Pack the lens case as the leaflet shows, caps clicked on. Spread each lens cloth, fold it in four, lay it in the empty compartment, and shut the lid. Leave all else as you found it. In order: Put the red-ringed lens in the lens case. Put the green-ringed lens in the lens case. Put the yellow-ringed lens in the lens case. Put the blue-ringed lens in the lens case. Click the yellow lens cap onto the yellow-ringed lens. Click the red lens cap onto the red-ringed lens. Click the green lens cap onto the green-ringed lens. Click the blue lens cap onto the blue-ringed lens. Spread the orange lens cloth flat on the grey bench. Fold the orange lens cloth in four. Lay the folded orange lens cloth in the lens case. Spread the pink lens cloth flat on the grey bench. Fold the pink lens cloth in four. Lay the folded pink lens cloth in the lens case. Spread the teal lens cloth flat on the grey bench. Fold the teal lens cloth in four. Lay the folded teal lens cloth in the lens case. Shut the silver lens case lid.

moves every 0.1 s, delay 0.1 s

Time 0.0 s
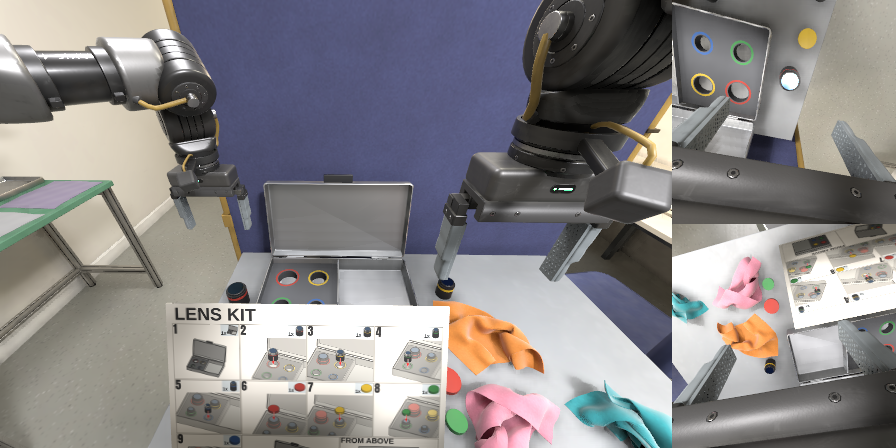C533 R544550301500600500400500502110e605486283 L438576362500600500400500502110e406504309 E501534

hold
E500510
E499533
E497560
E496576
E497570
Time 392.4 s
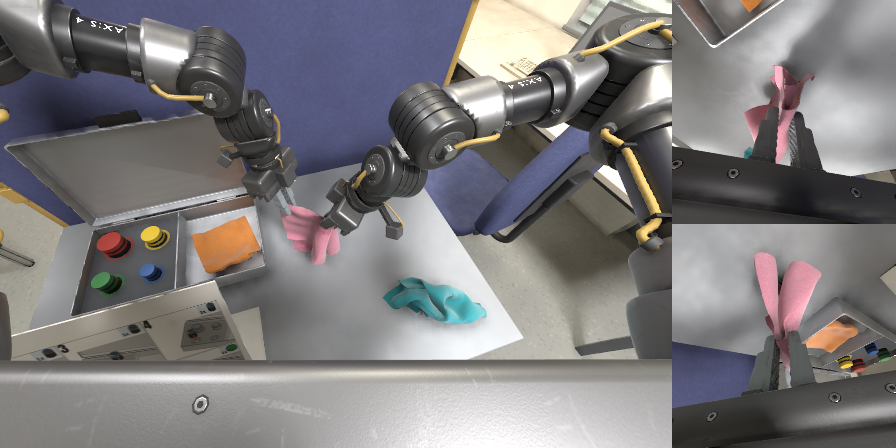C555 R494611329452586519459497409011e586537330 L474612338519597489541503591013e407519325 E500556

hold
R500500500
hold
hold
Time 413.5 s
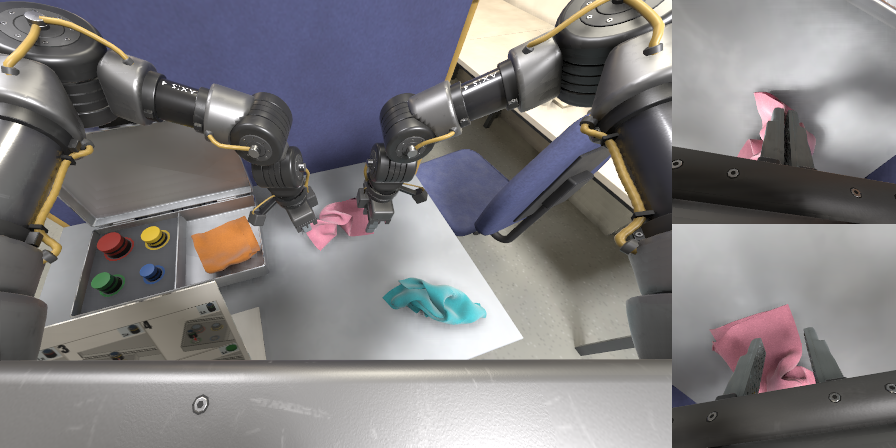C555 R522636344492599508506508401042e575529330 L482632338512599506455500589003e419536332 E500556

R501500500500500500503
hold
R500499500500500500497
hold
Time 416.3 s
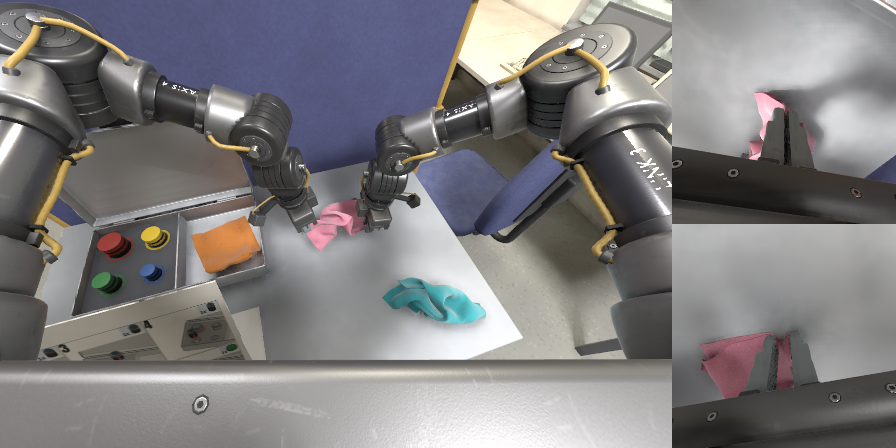C555 R522647348493599508516509402014e575541332 L482632338512599506455500589003e419536332 E500556

R499501504
R500501504500500500497
R500500504
R500500503500500500495
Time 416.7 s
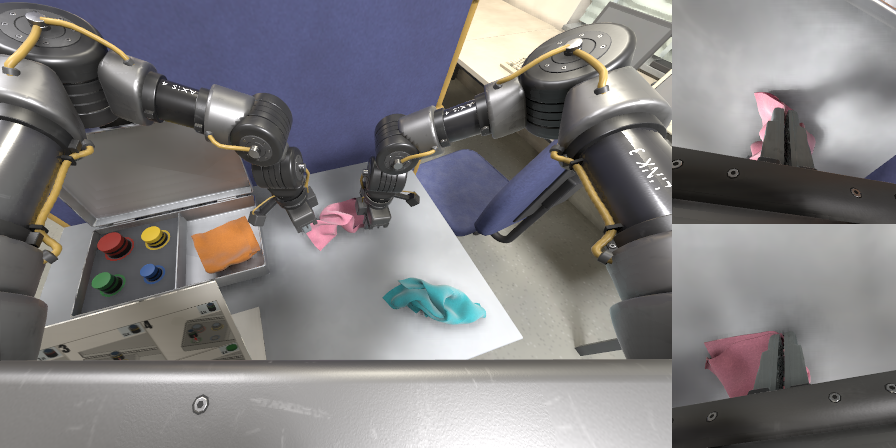C555 R522647350493599509516510402003e575541332 L482632338512599506455500589003e419536332 E500556

R500500502
R500499502
R500498501
hold
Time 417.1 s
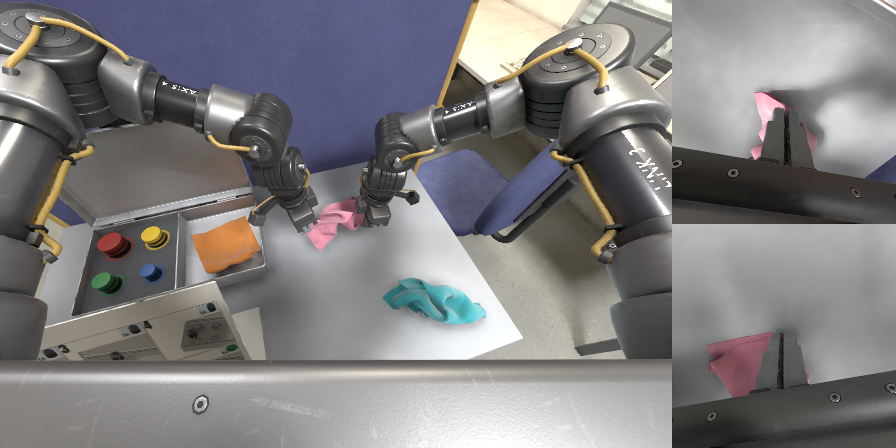C555 R522647351493599509516510402002e575541332 L482632338512599506455500589003e419536332 E500556

R500498500
hold
hold
hold
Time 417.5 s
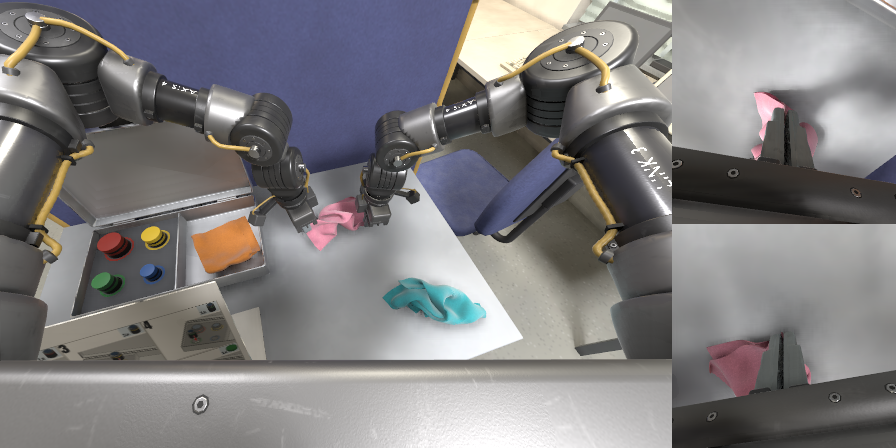C555 R522646351493599509516510402002e575541332 L482632338512599506455500589003e419536332 E500556

R500495500499498499500 L499499500500501500500
R500489501498497499500 L499498499500502501500
R500482503497495499500 L498496499500503501500
R501477504497493499500 L498495499499504501500
R501474505497492498500 L497494500499504501500
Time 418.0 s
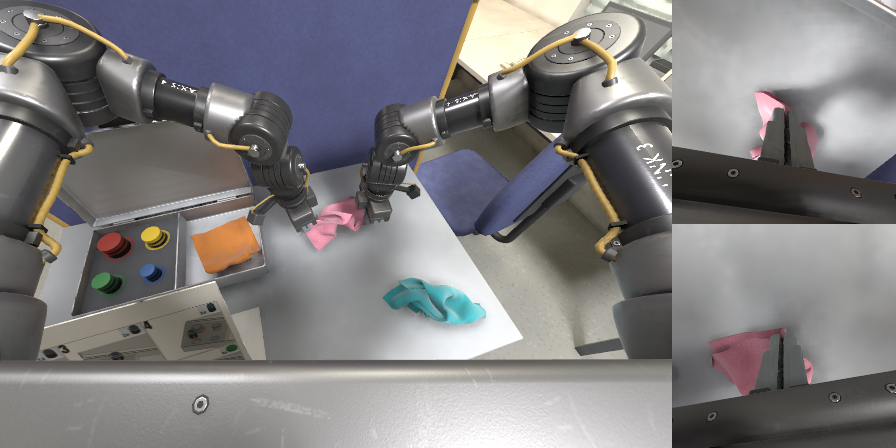C555 R522643351494600506520507402002e575538332 L482631337512599506457499590003e419535332 E500556

R501473505496492498500 L497494500499504502500
R500474505496492498500e493476496 L497493500500504502500
R501474506496492498500e493477496 L496492500500504502500
R500475509498492498500 L495488500500501502500
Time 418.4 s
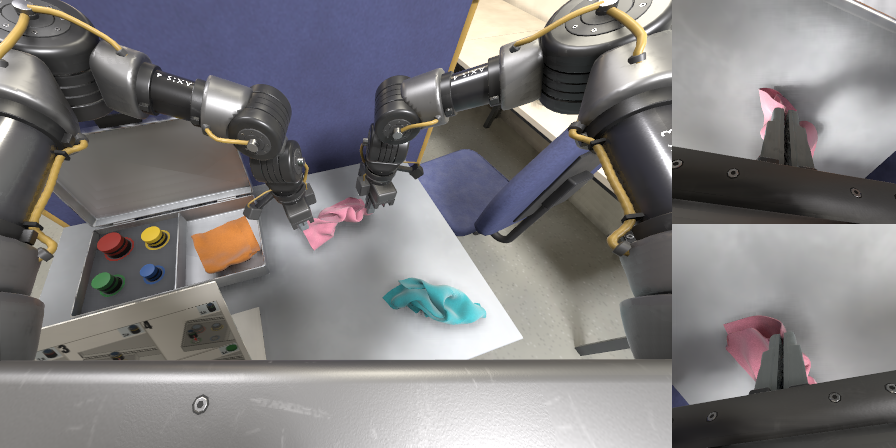C555 R523633353496600501530502405002e573530331 L481629337510599505462500593003e419533331 E500556

R499475512501493499500 L493484500500497503500
R498476515503494500500 L492480500501495503500
R499477516503494500500 L491478500501494504500
R499477516502494499500 L491477500501494504500
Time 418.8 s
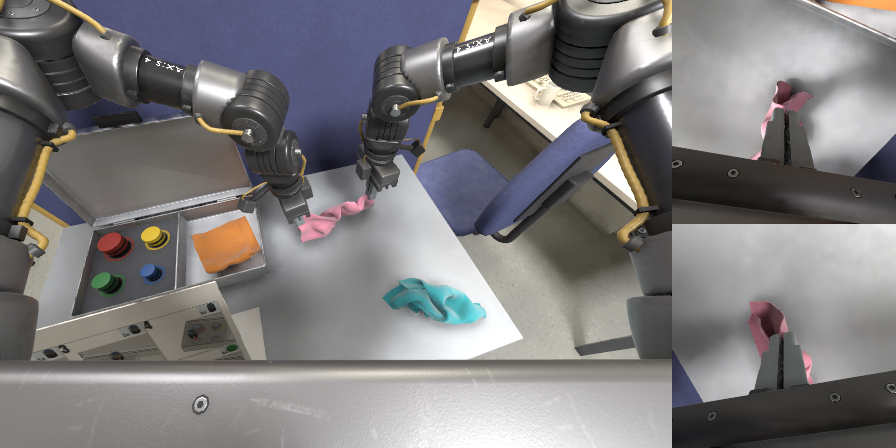C555 R522623357497600501539502408002e571523329 L478623337507600505460498592003e419528330 E500556

R498478516502494499500 L491478500500494504500
R495481517503493500500 L491481501501493504500
R492484519503492501500 L490484502501492504500
R489488521503491501500 L491488502502491504500
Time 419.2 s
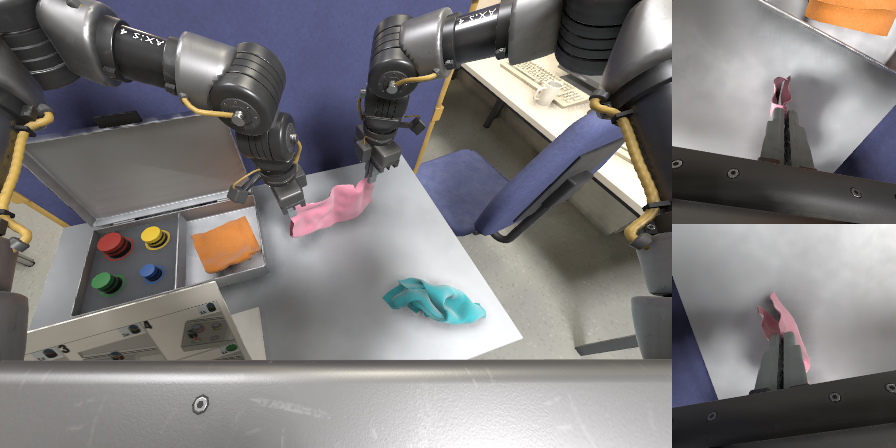C555 R521614365497600504548505413002e568517328 L474614338500600507452494587003e419520328 E500556

R487491522503491502500 L490491503502491503500e502488496
R486493523504491502500 L490493503502490503500e504485495
R486494522504491502500 L490494502501490503500e506482494
R488495517503492502500 L492495501501492503500e506485495
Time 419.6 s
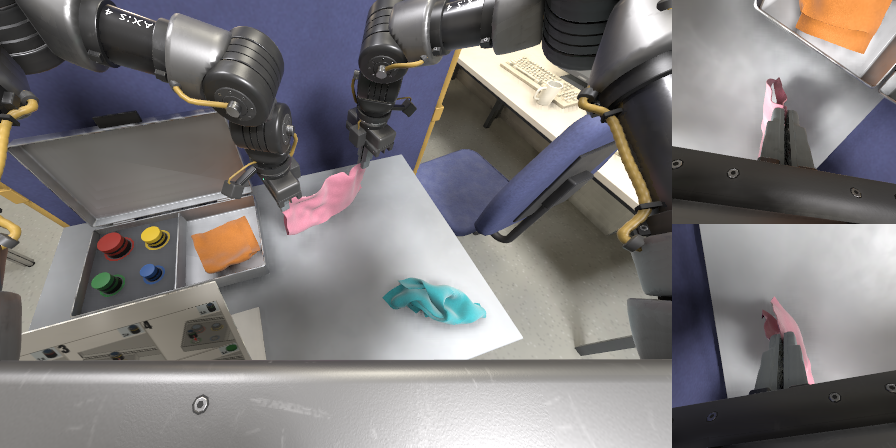C555 R517611372495600507557509418002e563517328 L471611339496600509443490581003e419516327 E500556

R492497511502495501500 L495496501501495502500e503491497
L498498500e501498499
R499500502500499500500
hold
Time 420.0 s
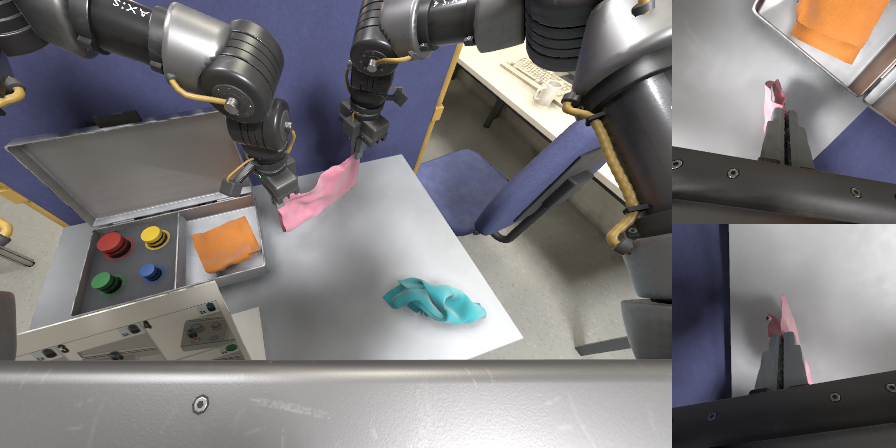C555 R513609378493599509563512423002e559517328 L468609339492599509437488577003e420512325 E500556

R500499500 L500500500
hold
hold
hold
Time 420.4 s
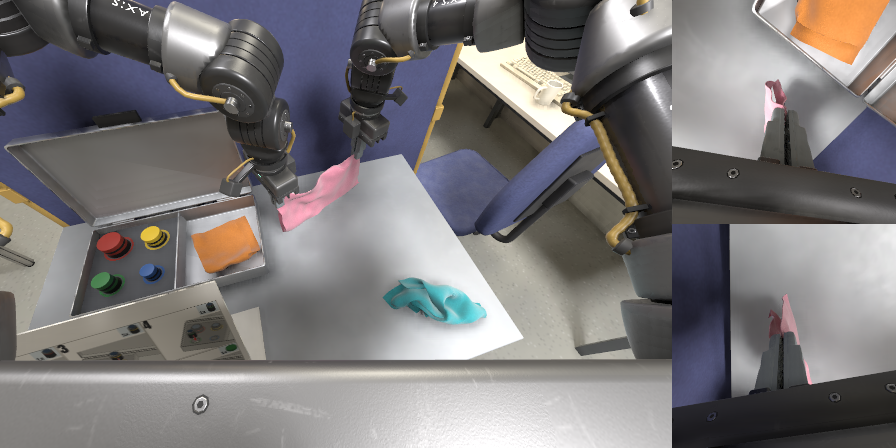C555 R513609378493599509563512423002e559517328 L468609339492599509437488577003e420512325 E500556

hold
hold
hold
hold
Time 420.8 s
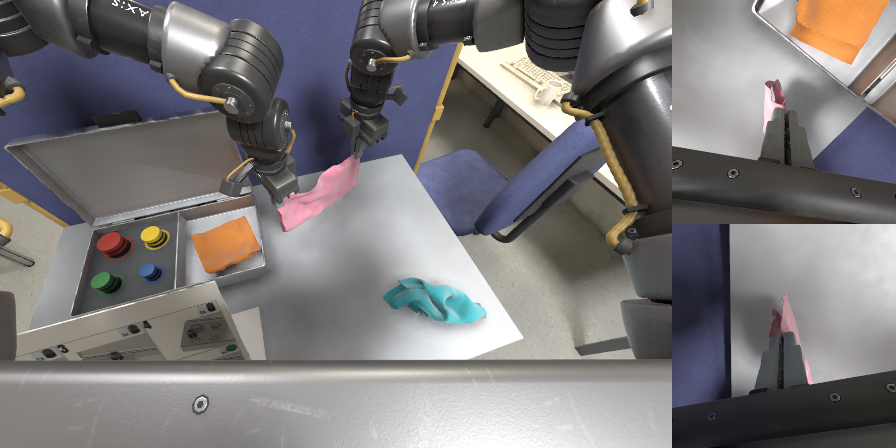C555 R513609378493599509563512423002e559517328 L468609339492599509437488577003e420512325 E500556

hold
hold
hold
hold
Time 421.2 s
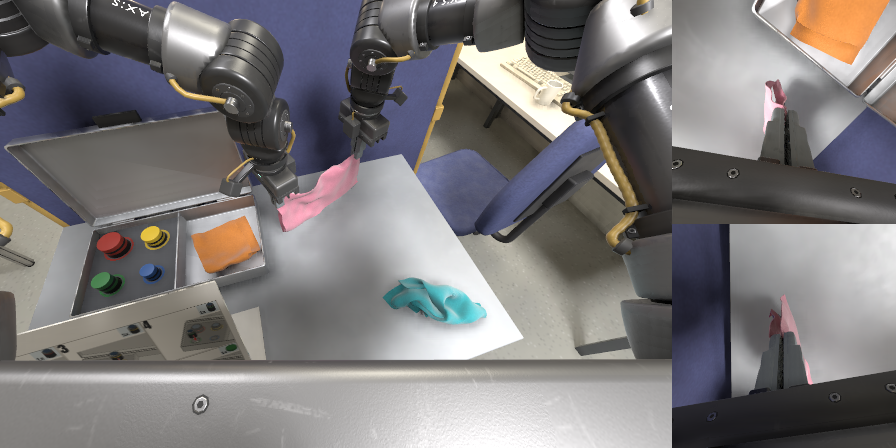C555 R513609378493599509563512423002e559517328 L468609339492599509437488577003e420512325 E500556

hold
hold
hold
R500501501
R500502502501499501500 L499501499501499500500
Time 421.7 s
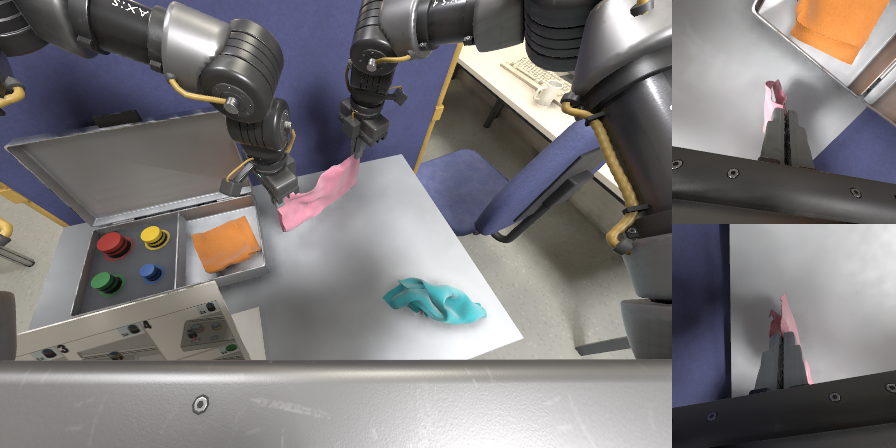C555 R513609378493599509563512423002e559517328 L468609339492599509437488577003e420512325 E500556

R500503503 L498503499501498501500
R500503504501498501500 L497504498
R500503505 L498504498500498501500
R500504505500498500500 L498504498
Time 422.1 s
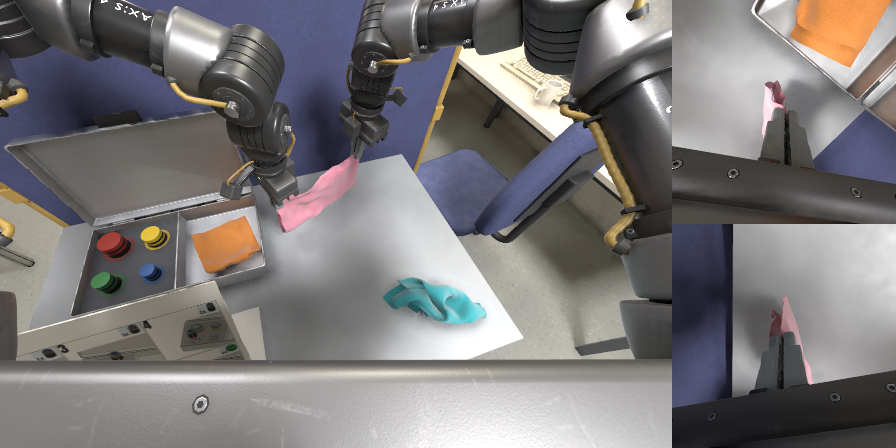C555 R513610379491599510564513425002e559519328 L467610339491599510435486575003e420513326 E500556

L498503499501498500500
R500502502501499500500 L498502499
hold
hold
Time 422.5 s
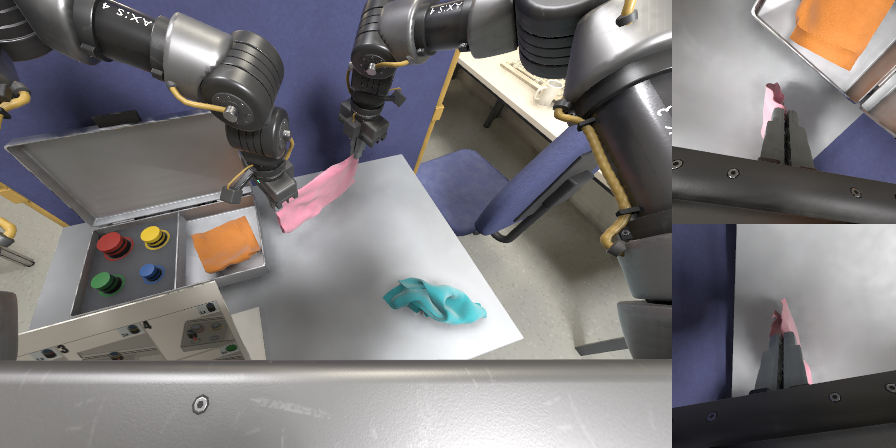C555 R513611380491599510565513426002e559519328 L467611338491599511434486574003e420513326 E500556

hold
hold
hold
hold
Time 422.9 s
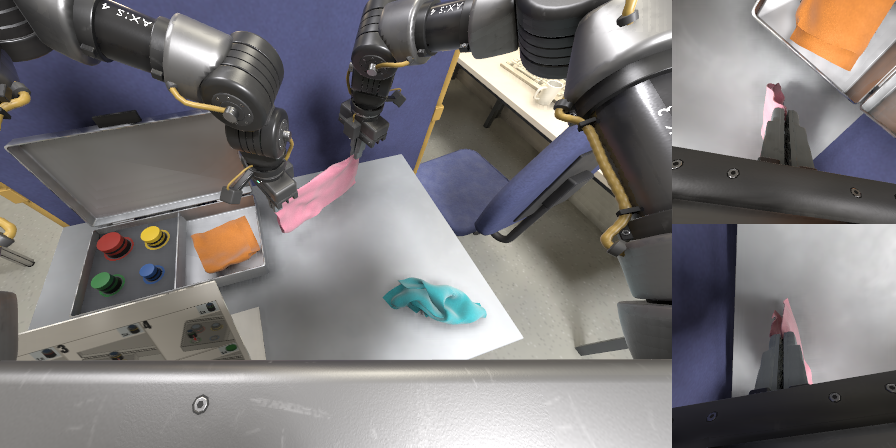C555 R513611380491599510565514426002e559519328 L467611338491599511434486574003e420513326 E500556

hold
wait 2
R501503500 L500504498
R503508498 L501508497
R506513496e510510504 L503513494
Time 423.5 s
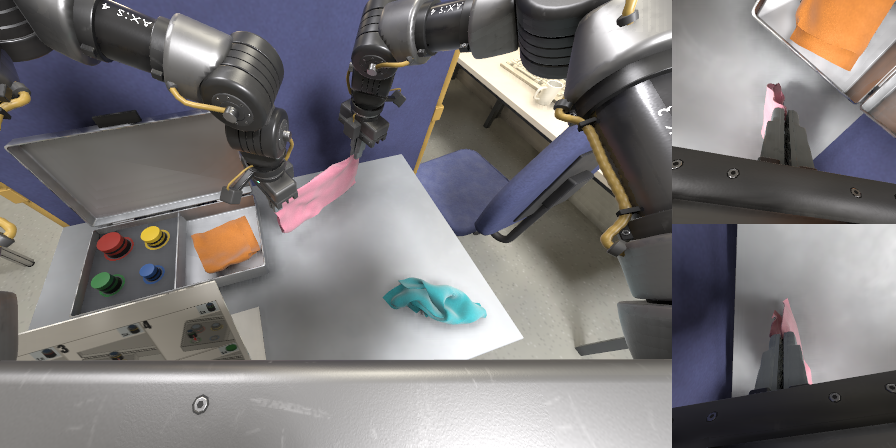C555 R514612380491599511565514426002e559520329 L467612338491599511434486574003e421514327 E500556

R508516494 L505515492
R511515491500500501500 L508516489500500501500
R512514488 L511514488
R513511487501500501500 L512511486501500501500
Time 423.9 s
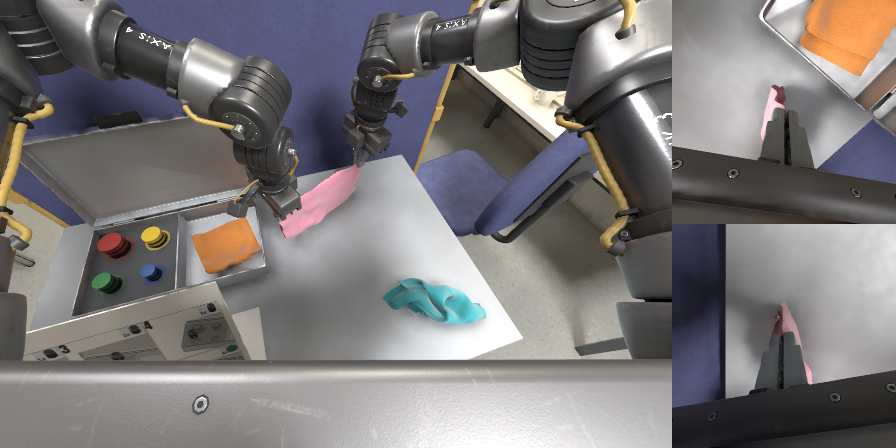C555 R517618377491599510565514426002e566524330 L469619335490599511434485574003e425519328 E500556

R513511485 L513511485
R513511486 L512512485501500501500
R512512487501500500500 L512512487
R512513487 L511513486
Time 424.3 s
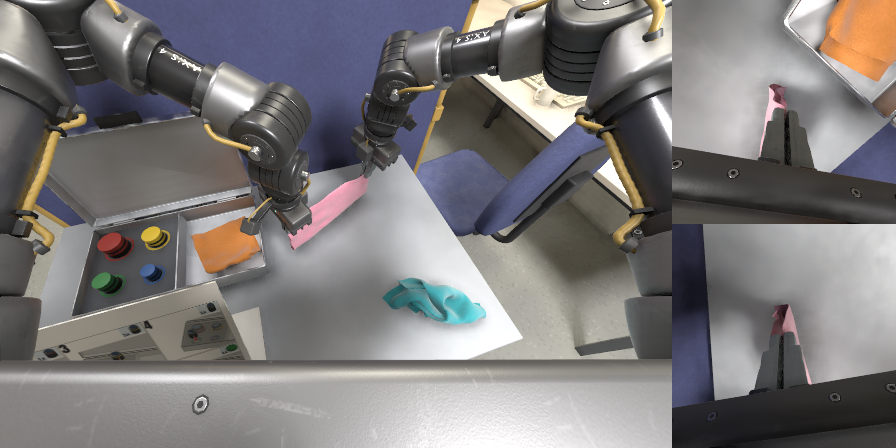C555 R521623372490599511565515426002e573525330 L474623329489599512435484574003e432523330 E500556

R512514487501500501500 L511513487
R512514487 L511514487501500501500
R512514487 L511514487
R512514487 L512514487
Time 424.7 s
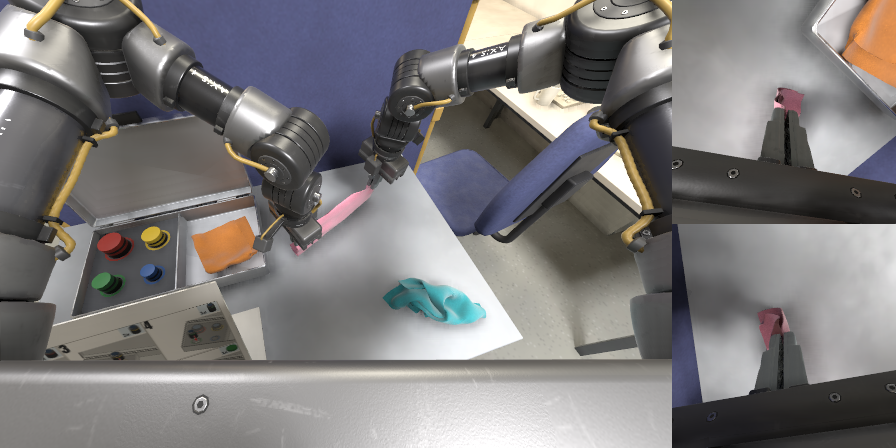C555 R525627368489599512565517426002e578527330 L478628325489599512434483574003e438526331 E500556

R511515487 L512514487
R511515488 L511515488e519510500
R511514488 L510515488
R510514488 L510515487
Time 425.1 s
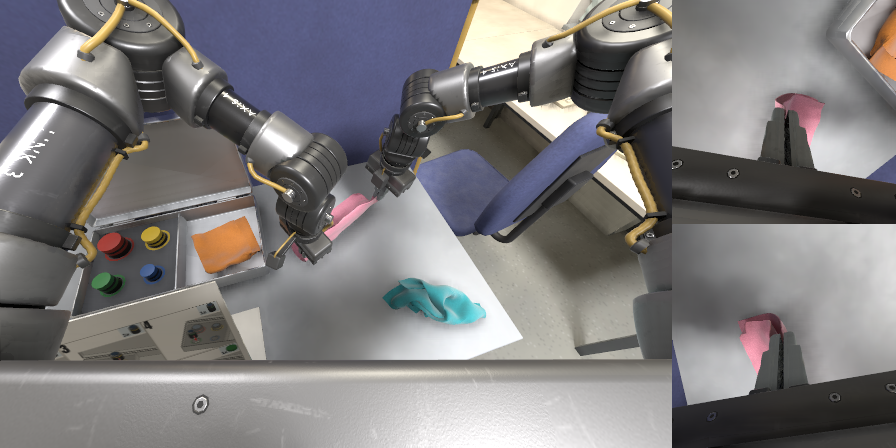C555 R530634362489599512565517426002e584531329 L483634320488598513435482574003e447531331 E500556

R510515488 L510515487
R510516488 L511515488
R511516488e514517499 L511515488
R511515488 L511515489
